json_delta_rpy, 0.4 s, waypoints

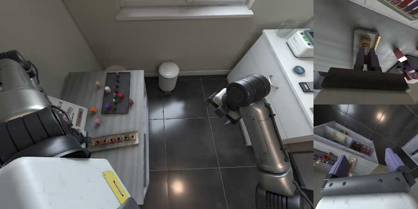R 493 18 382, 0 0 -100, 0 -100 0, 94. L -43 372 90, 0 0 -100, 52 85 0, 12. Base. Camera 198 45 857, 26 30 -92, 76 -65 0

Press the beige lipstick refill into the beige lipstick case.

{"left": {"position": {"x": -0.2, "y": -0.5, "z": -10.1}, "rotation": {"roll": -0.4, "pitch": 0.4, "yaw": 0.0}, "grip": 0.09}, "base": {"forward": 0.5, "left": -0.3, "turn_left": 0.0}}
